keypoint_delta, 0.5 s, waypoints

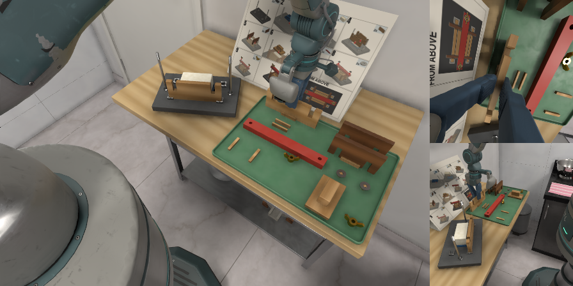R 198 544 550, 0 100 0, -62 0 -79, 11. Camera 1412, -4 80 60, 100 5 0

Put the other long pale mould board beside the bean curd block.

R492457496495500491506500510
